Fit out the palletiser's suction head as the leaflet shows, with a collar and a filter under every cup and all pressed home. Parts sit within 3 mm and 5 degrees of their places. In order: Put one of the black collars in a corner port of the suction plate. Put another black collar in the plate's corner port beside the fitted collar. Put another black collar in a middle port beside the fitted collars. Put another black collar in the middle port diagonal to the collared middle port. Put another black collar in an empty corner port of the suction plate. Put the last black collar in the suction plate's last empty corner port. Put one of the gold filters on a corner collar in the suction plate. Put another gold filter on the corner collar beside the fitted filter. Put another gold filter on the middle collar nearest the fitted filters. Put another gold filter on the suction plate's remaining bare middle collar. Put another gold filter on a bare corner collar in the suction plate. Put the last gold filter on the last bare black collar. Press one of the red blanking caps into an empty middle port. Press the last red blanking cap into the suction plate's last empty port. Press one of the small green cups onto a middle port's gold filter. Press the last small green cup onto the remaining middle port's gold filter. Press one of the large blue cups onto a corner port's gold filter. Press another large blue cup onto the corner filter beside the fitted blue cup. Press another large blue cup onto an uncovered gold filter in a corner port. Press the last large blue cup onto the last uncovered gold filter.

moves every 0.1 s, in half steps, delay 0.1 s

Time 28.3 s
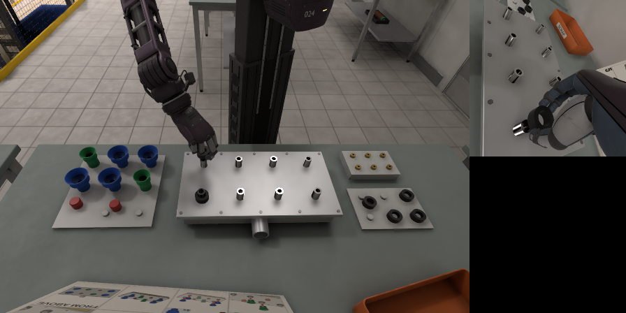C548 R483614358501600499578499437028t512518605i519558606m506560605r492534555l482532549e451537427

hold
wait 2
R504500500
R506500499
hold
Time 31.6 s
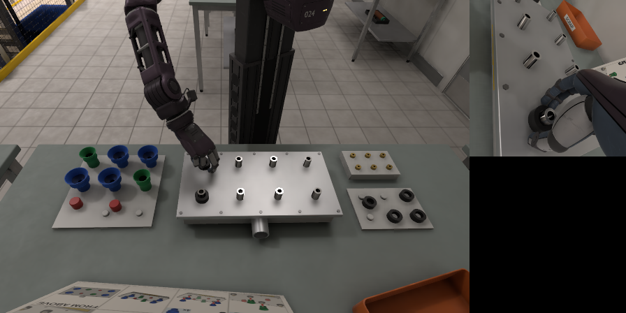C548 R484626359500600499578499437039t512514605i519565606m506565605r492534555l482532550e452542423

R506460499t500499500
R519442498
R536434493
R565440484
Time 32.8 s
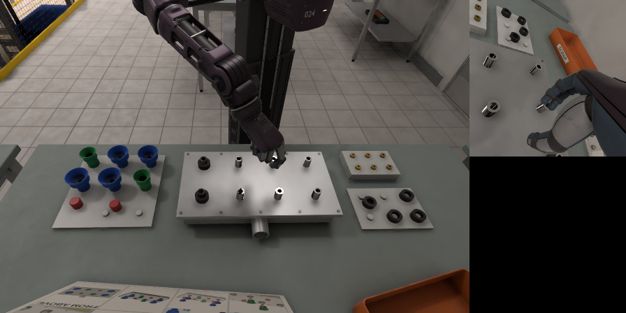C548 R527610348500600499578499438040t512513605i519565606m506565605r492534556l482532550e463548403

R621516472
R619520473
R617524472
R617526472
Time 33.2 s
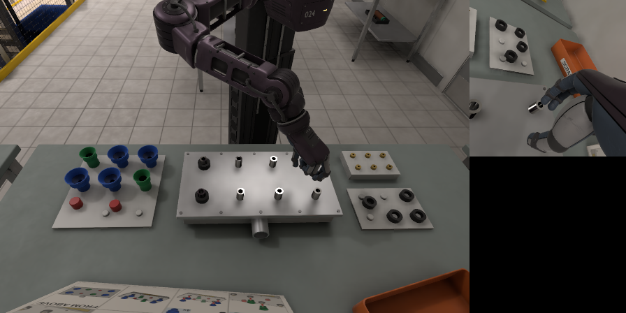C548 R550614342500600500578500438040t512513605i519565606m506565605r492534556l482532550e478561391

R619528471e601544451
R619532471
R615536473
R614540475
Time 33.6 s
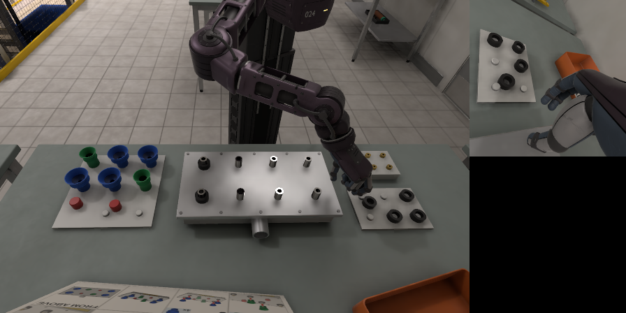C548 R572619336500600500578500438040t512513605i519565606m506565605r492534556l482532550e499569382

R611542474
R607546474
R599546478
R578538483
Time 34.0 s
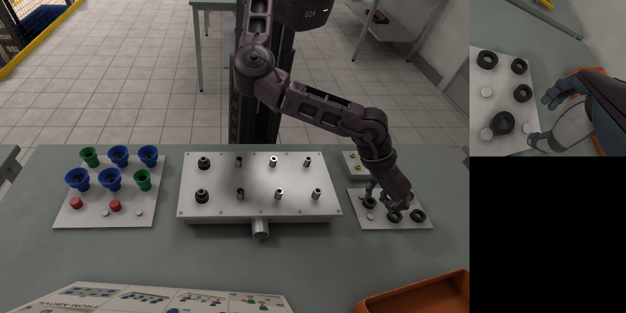C548 R594628331500600500578500438040t512513605i519565606m506565605r492534556l482532550e522575380

R554528489
R525516493
R508506499
hold
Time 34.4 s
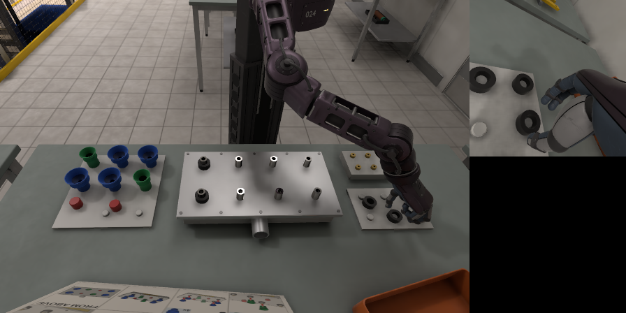C548 R603633328500600500578500438040t512513605i519565606m506565605r492534556l482532550e531576381

R499500503500500500500
R501500502
hold
hold
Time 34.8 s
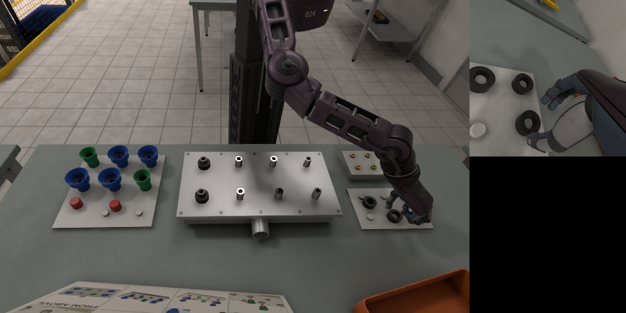C548 R603633328500600500578500438040t512513605i519565606m506565605r492534556l482532550e532576381

R501510506
R503522507
R504532509
R503528507
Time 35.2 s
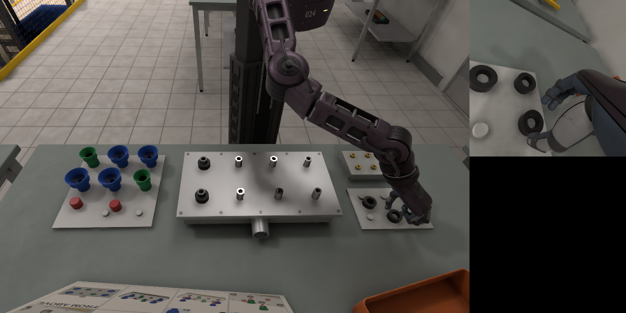C548 R603636329500600500578500438040t512513605i519565606m506565605r492534556l482532550e533578382

R502518505
hold
hold
Rt500506500i500494500m500495500
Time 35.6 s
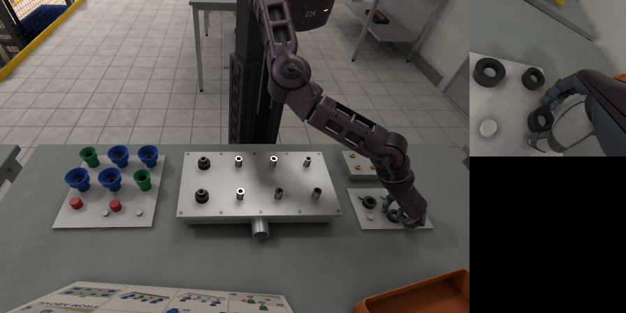C548 R604639329500600500578500438040t512513605i519565606m506565605r492534556l482532550e533579382

hold
Rm500495500
Rt501507499i500495499m500496499r500500499l500500499
Rt500502500i500499500m500499500r500499500l501500500
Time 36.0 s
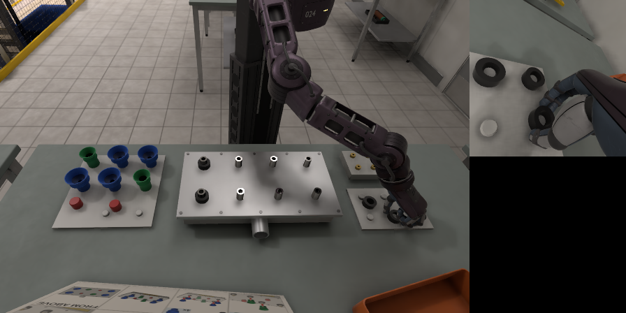C548 R604639330500600500578500438028t513518605i519559606m506559605r492534555l482532550e533579382

Rt500502500
hold
hold
Rt500503499
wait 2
R500498504
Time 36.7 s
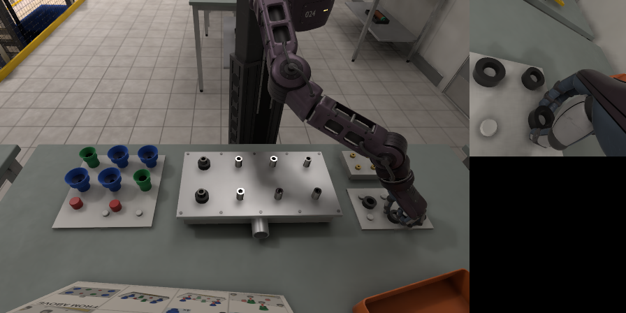C548 R604639329500600500578500438028t513518605i519559606m506559605r492533556l483532550e533579382

Rt500504500
hold
Rt500503499
R501498502t500503499
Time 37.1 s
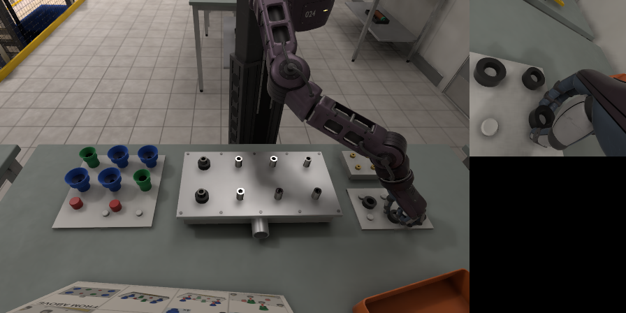C548 R604639330500600500578500438027t512519605i520559606m506560606r492533556l483532550e533579382

R501496502
R501484502i501500499m499499499
R497468503
R484446507500498500500e460474483
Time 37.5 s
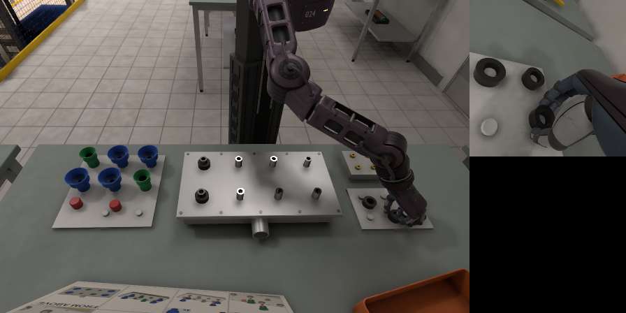C548 R604638330500600500578500438027t512520604i520559605m505560605r492533556l483532550e532578382

R464432514500496500500m500498500
R435428522500494500500i499499500
R412434528500492500500t501504500
R395446534502490499500t501508499i499497500m500497499r500501498l500500498
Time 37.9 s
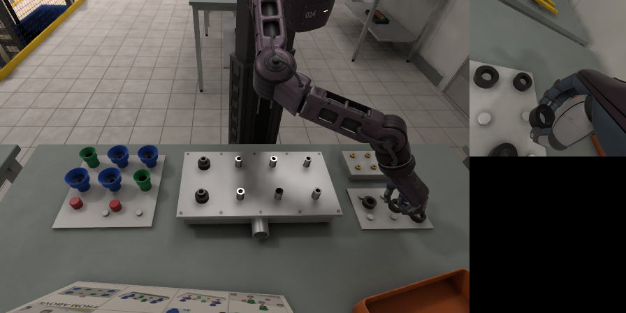C548 R595625332500600499580499440027t512520604i520560605m505560605r492533556l483532550e515573379

R389458536502488499500t501511498i500495499m500495498r500500497
R387468537503488501500t500507498i500496499m500496498
R386472538501488502500t500505499m500497499r500500498l501500498
R384478539501486502500t499504500i500498500r500500498
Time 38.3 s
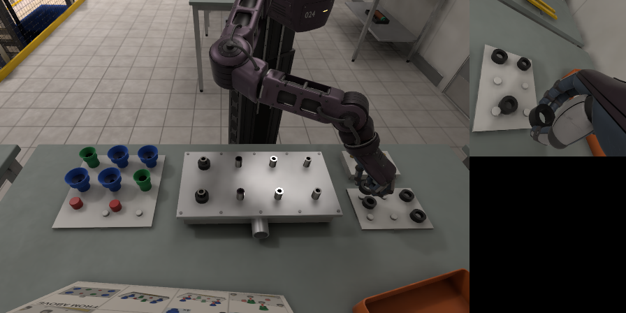C548 R574617338501600499584499446025t513521604i520559605m505559605r492533553l482532548e493567384

R381482538503486501500t500503500m500498500
R379486539503486501500i500499500m500499500r500501499l500501499
R381488538502488499500t500503499
R381492538500488500500t500502499r500501501l500501501
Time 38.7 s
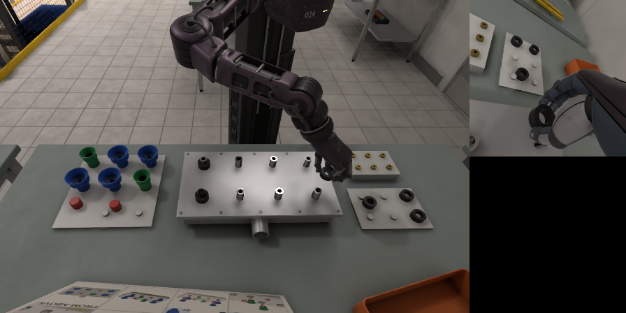C548 R551614345500600499589499453026t512520605i520559605m505559605r492534551l483533546e474558393

R381494538500488500500
R383496537503488501500i500499500r500500502
R383498537503488501500t500502500m500499500l500499501
R385500536503488501500
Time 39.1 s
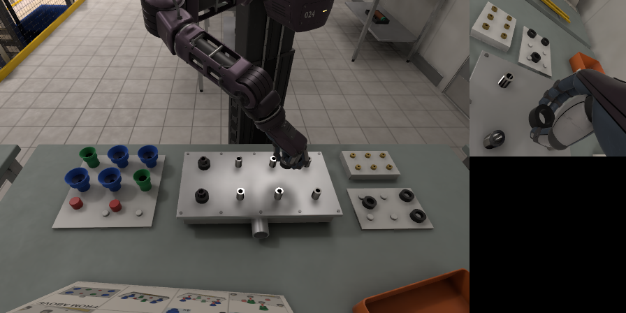C548 R529613352501600500592499461027t512520604i520559605m505559605r492534553l482534548e461547406

R392502533500488500500
R416502527500490500500
R440502518
R469502509500496500500l500500501
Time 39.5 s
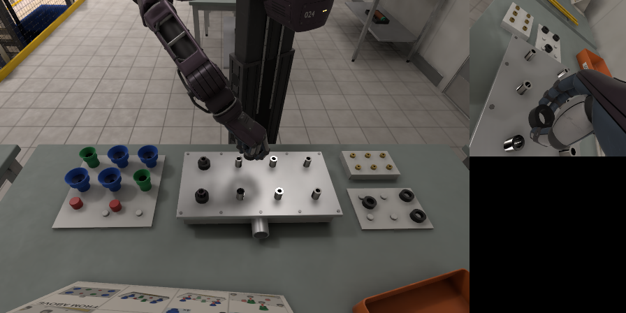C548 R509614358501600500594499467027t512520605i521559605m505560605r492534553l482533548e456538414

Rt500501500r500500501
hold
R503500501501500502500i499500500
hold
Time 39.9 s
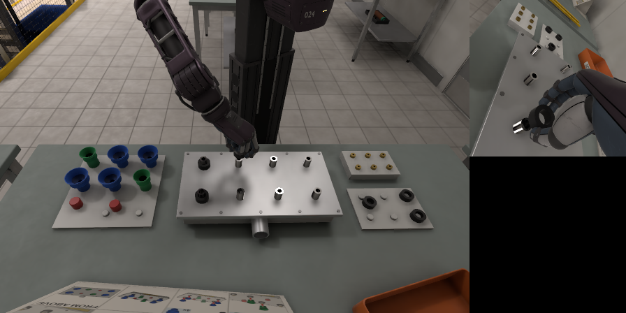C548 R507614359501600500595499468027t512519605i520559605m505559605r492534554l482533549e456538414

hold
hold
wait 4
R502506504
R501512506
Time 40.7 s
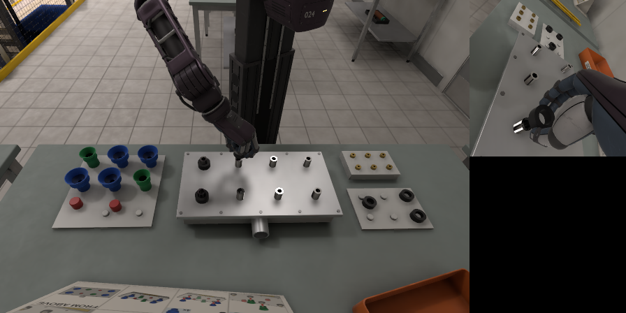C548 R507614359500600500595500468027t512519605i520559605m505559605r492534554l482533549e456538414

R501518506
R502518505
R502520504
R501522502
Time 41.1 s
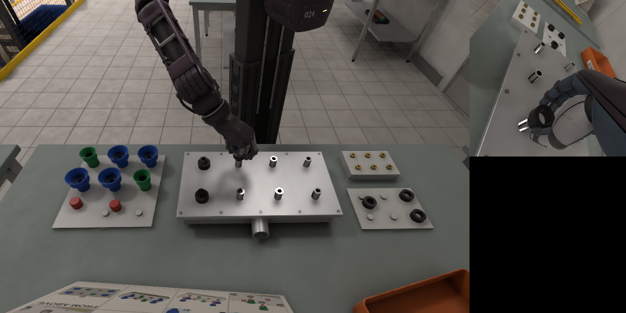C548 R506618360500600500595500468027t512519605i520559605m505559605r492534554l482533549e456539414

R502526499
R503530501
R503534501
R503534501
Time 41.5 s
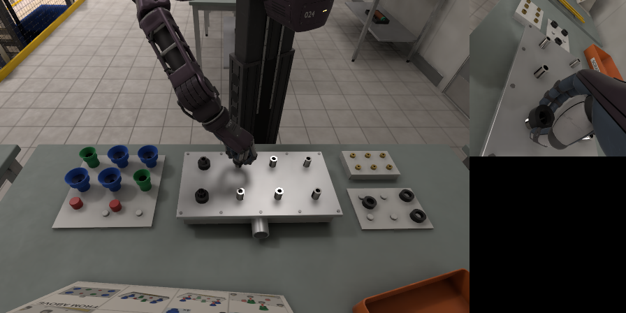C548 R506623360501600500595500468027t512519605i520559605m505559605r492534554l482533549e457542412

R503522501
hold
hold
hold
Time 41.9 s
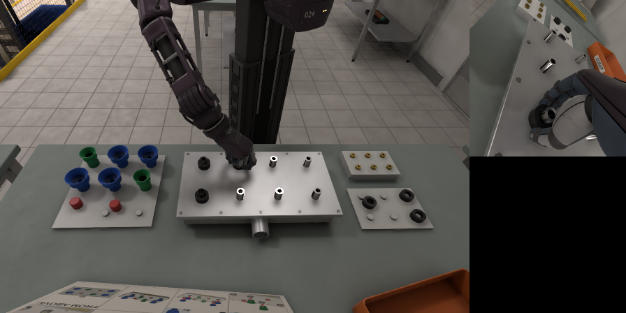C548 R506627360500600500595500468027t512519605i520559605m505559605r492534554l482533549e458543411

R503498501t500501500
Rt500499500i500501500m500501500
Rt500496500i500504500m500504500
Rt500494500i500506500m500506500
Ri500504500m500504500
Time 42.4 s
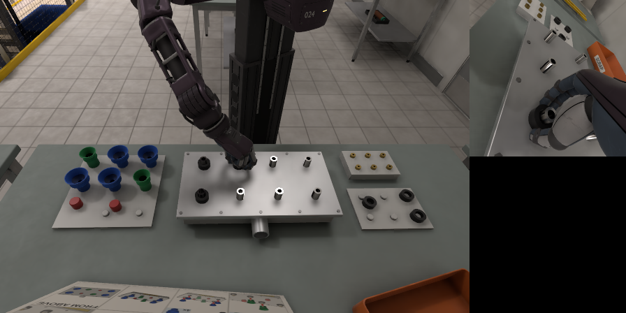C548 R506626360500600500595500468034t512516605i520563606m505563605r492534554l482533549e458543411

hold
Rt500499500r500500501l500500501
hold
R501496502t500501500
R501480502
R503462501t500499500i500501500m500501500
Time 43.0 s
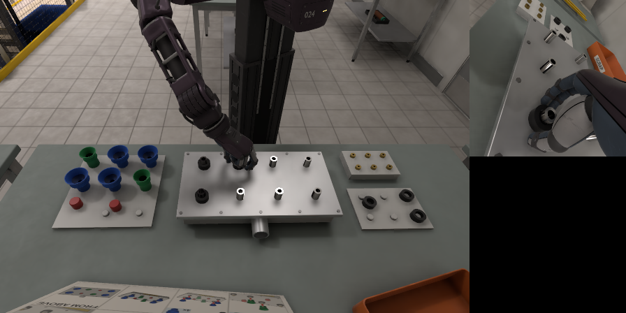C548 R506626360500600500595500468038t512514605i520565606m505564605r492534555l482533550e457542411

R506448499t500499500
R511444500
R535448495
R562456492
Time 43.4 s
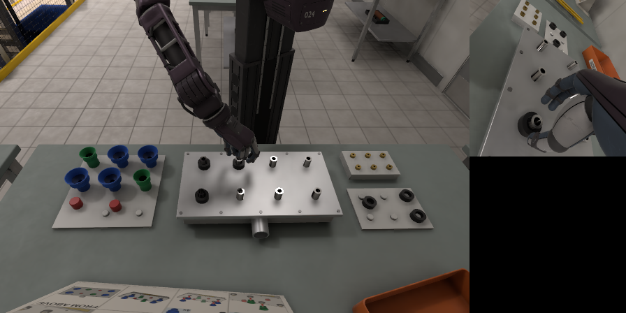C548 R507616360500600500595500468040t512513605i520566605m505565605r492534555l482533550e456538414

R593472487
R609486484
R622498483
R622504483
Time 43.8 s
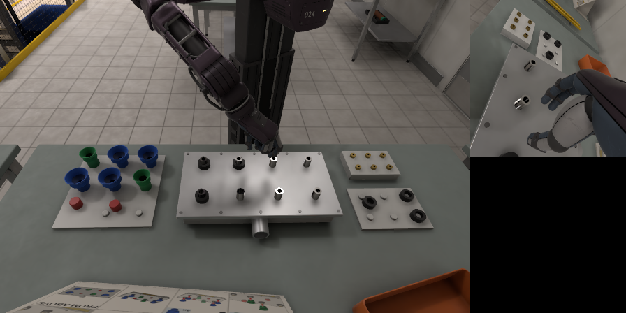C548 R525612357500600500595500468040t512513605i520566605m505565605r492534555l482533550e461546406

R622508485e557564437
R618512485
R618516485
R619522486
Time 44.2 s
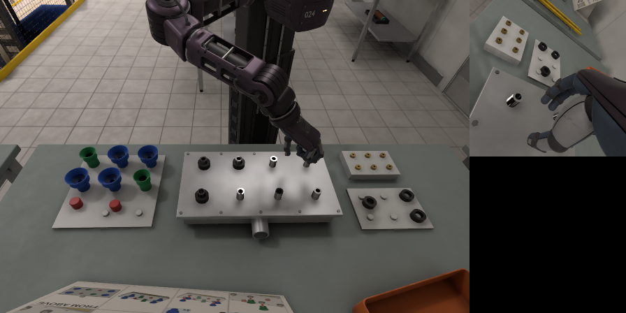C548 R548614354500600500595500468040t512513605i520566605m505565605r492534555l482533550e473558394

R618522485
R619524486
R616524485
R616526485
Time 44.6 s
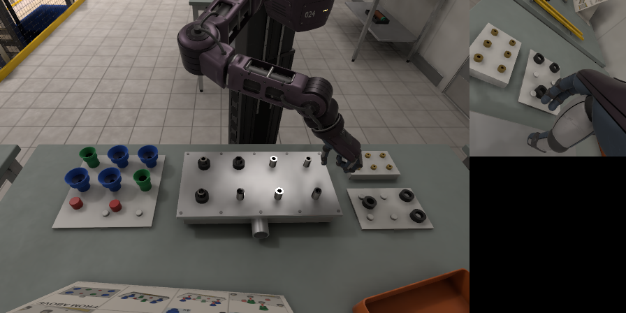C548 R570618351500600501595500468040t512513605i520566605m505565605r492534555l482533550e491568385

R614528486
R612532487e607526479
R614534486
R613536484
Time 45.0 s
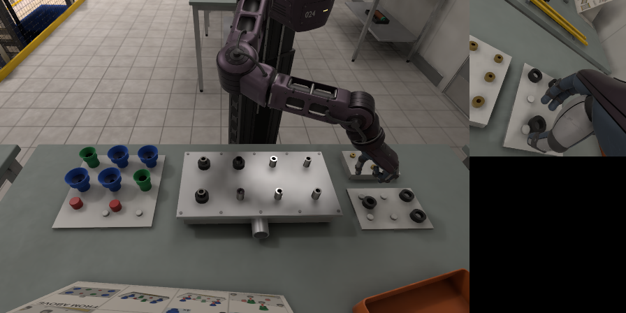C548 R592624347500600501595500468040t512513605i520566605m505565605r492534555l482533550e513574380

R608536487
R598536489
R579530491
R555522495
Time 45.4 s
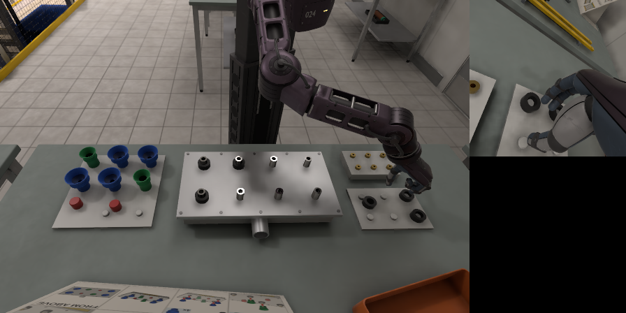C548 R613631345500600501595500468040t512513605i520566605m505565605r492534555l482533550e534577382

R530512498
hold
hold
hold
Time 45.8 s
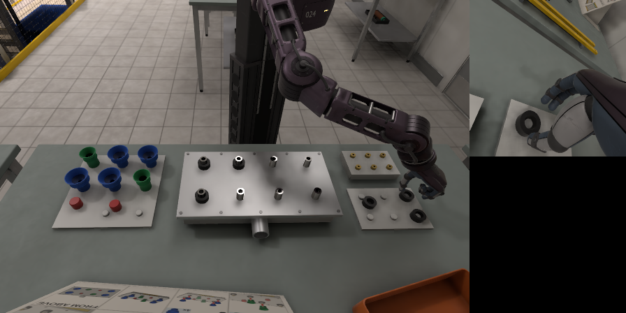C548 R618633344500600500595500468040t512513605i520566605m505565605r492534555l482533550e539578383

hold
hold
R499500503
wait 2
R499498503
hold
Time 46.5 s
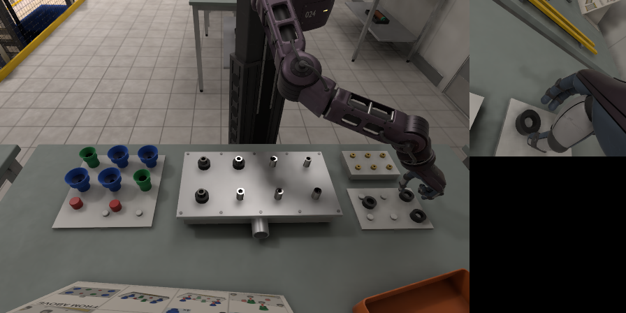C548 R618633344500600500595500468040t512513605i520566605m505565605r492534555l482533550e539578383

hold
R501510506
R500522511
R500530511
R501528508
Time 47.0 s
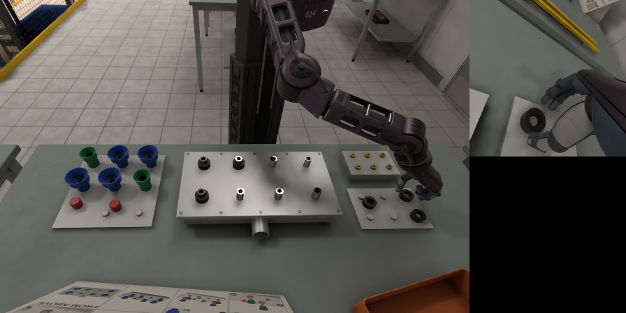C548 R618637345500600500595500468040t512513605i520566605m505565605r492534555l482533550e539580384

R502518504
R502508504
hold
Rt500506500i500495500m500495500
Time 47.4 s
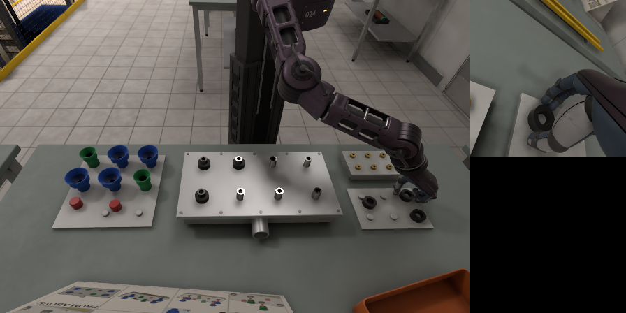C548 R618639345500600500595500468040t512513605i520566605m505565605r492534555l482533550e540581384

hold
Ri500495500m500495500
Rt501508498i500496499m500496499
Rt500501500i500499500m500499500
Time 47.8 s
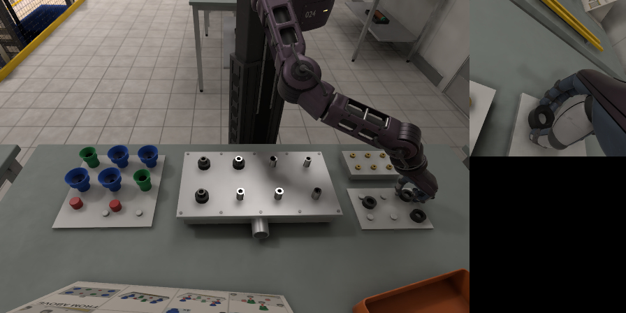C548 R618639345500600500595500468028t512519605i520560605m505560605r492534555l482533550e540581384

Ri500499500
hold
Rm501499500
hold
hold
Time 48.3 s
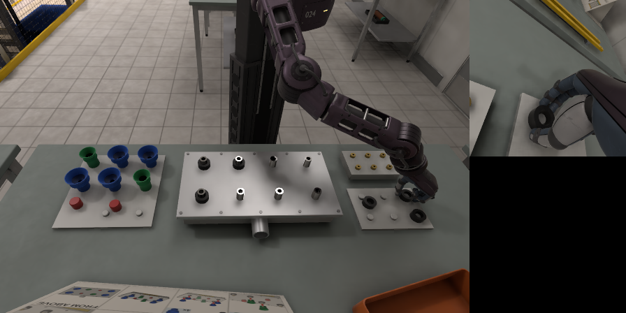C548 R618639345500600500595500468028t512518605i520559605m506559605r492534555l482533550e540581384

R499484503t500501499
R495470502t501502499
R476454500
R452446495
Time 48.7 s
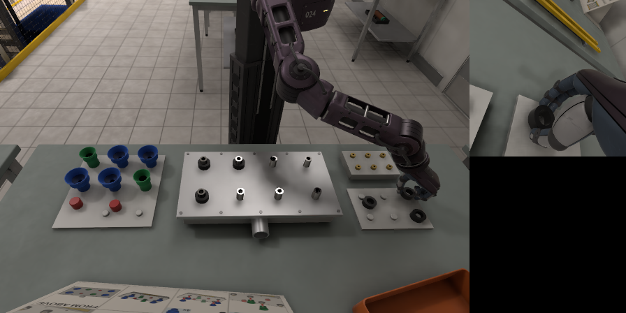C548 R616635345500600500595500468028t513519604i520560605m506559606r492534555l482533550e536579383

R424442492m499500500e411472478
R404444490t500502500e398470482
R390450490e390468490
R388458489
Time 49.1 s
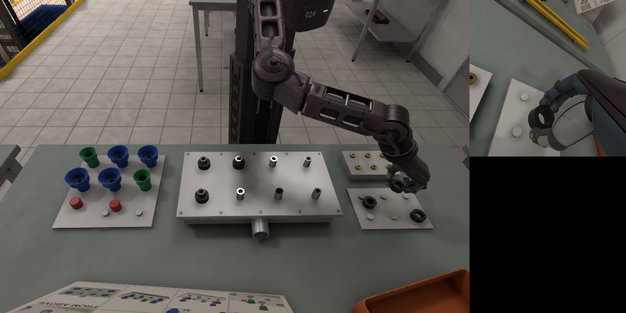C548 R599624343501600499595499468028t513519604i520560605m505560606r492534555l482533550e518574379

R386462490
R386466490
R383470489t499502500
R382474487
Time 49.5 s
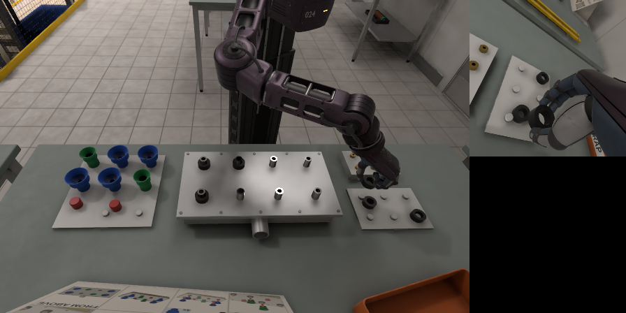C548 R577618340501600499595499468027t513519604i520560605m505560606r492534555l482533550e499569382

R383478489i501498500
R383480489m501499500
R381484488
R381488488
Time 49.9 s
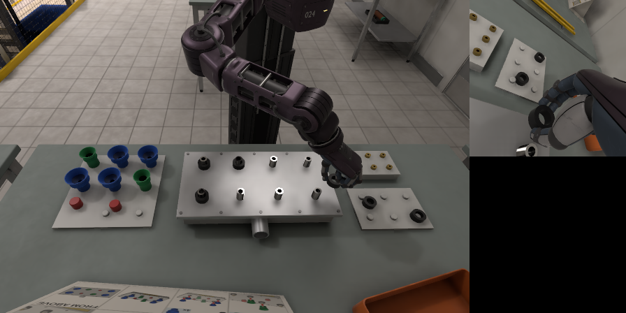C548 R554614337501600500595499468027t512519605i521559606m506560606r492534555l482533550e483563388

R387494487i499499499m500499499
R394500488t501502500
R415504492
R440504494
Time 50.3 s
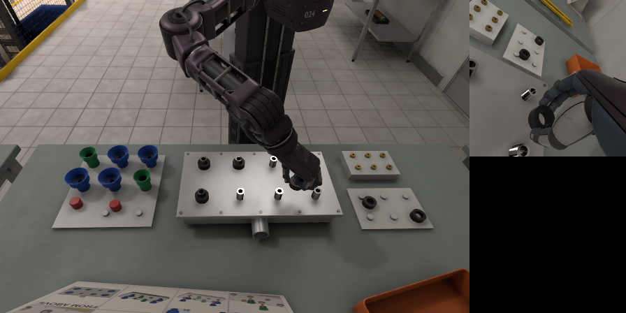C548 R534614335501600500595499468027t512519605i520559605m506559605r492534555l482533550e474559394

R469502499
hold
R501500502
Ri499499500
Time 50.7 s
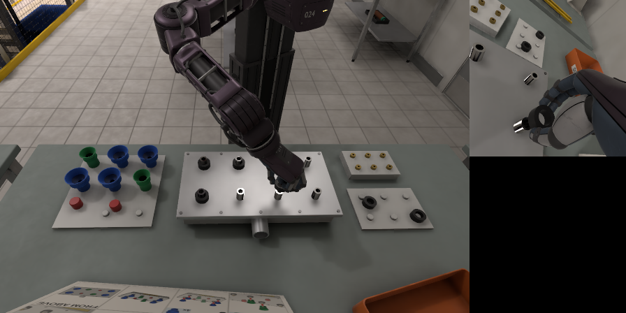C548 R529614335501600500595499468027t513519605i520559605m506559605r492534555l482533550e472558395

Rt500502499m499499500
hold
hold
Rm500499500
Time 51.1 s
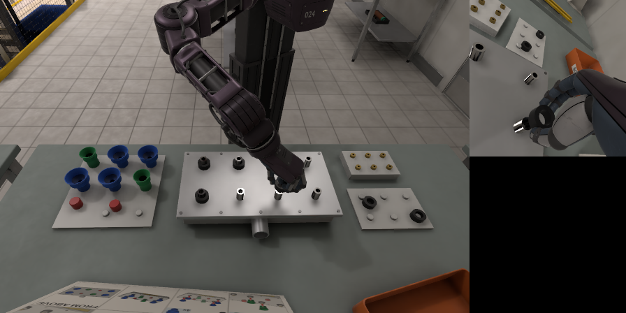C548 R529614334500600500595500468027t513519604i519559605m505559605r492534555l482533550e472558395

R501500502
R501512506i501498501
R500526511
R500530511t500502500m501499500
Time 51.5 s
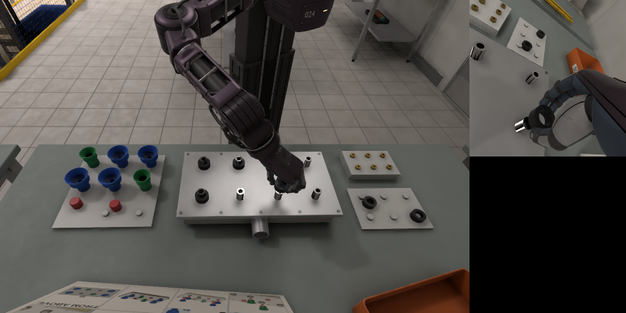C548 R529616335500600500595500468027t513519604i520559606m505559605r492534555l482533550e472559395

R501526506
R501526502i500499499
R501532502
R501534502i499499499
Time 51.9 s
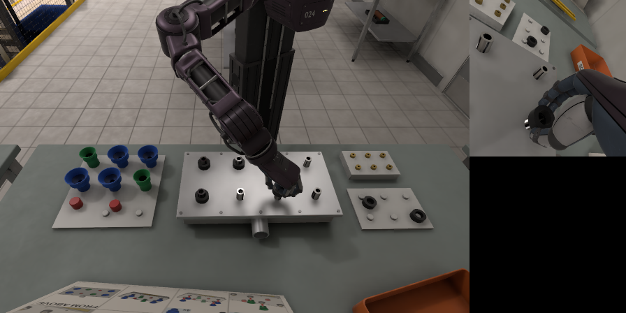C548 R529622336500600500595500468027t513519604i521559606m506559605r492534555l482533550e473561395

R501532502
R501522502
hold
hold
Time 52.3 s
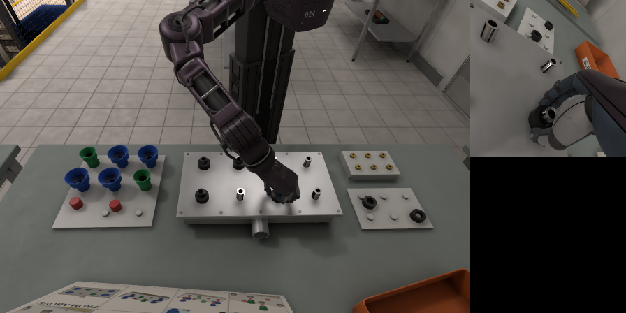C548 R529627336501600500595499468027t513519604i520559605m506559605r492534555l482533550e474563395

R501500502t501500500i500501500m499501500
R501498502t500496500i500506500m499505499
Rt500495500i500506500m499506499
Rt500495500m500505500
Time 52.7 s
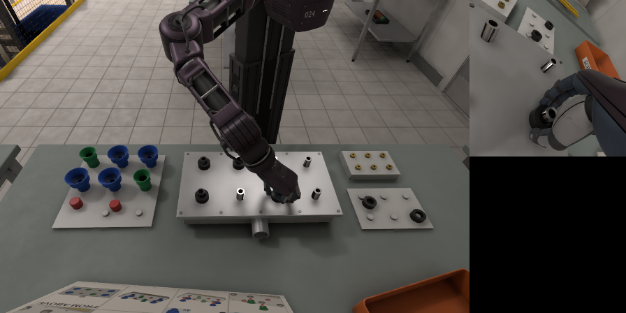C548 R529627336500600500595500468034t513517604i520563605m505563605r492534555l482533550e474563395

Rm500502501
R503496501
R503480501
R503462501t500499500m500501500e495480498
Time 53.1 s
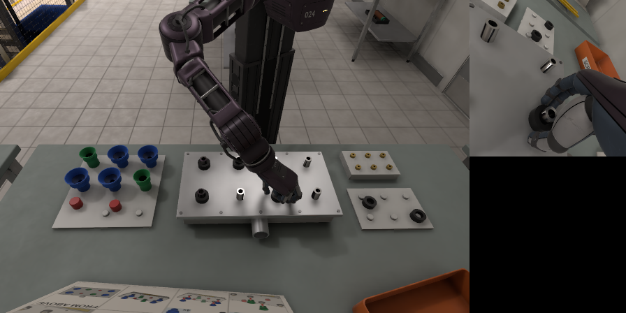C548 R529626336500600500595500468038t513514604i520565605m505565605r492534555l482533550e474563395

R503448503e491472500
R512446501
R535454500500502500500
R565466497500504500500
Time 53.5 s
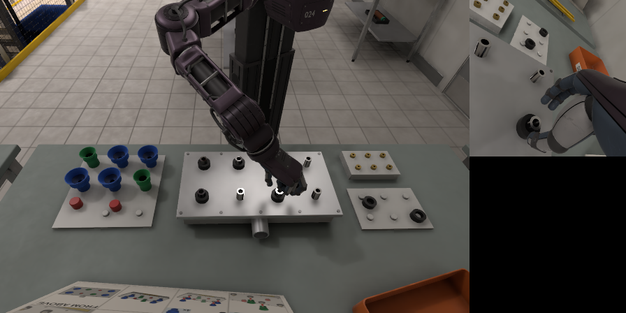C548 R531616335500600500595500468039t513513604i520565605m505566605r492534555l482533550e473558394

R594482495500506500500
R610494492500506500500
R619504493500506500500
R621510492500506500500
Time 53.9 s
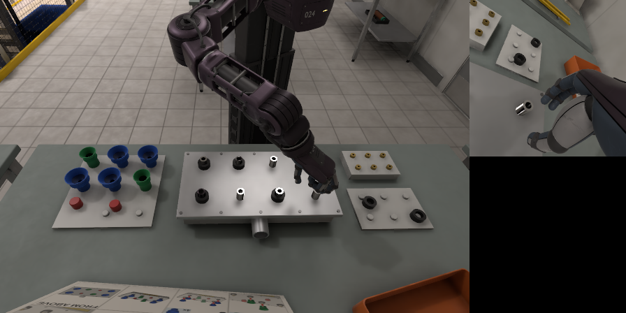C548 R551614334500600500593500464039t513513604i520565605m505566605r492534555l482533550e483563388

R618514494500508500500
R618518494497508499500
R618522494497506499500
R618526494497506499500e599520476
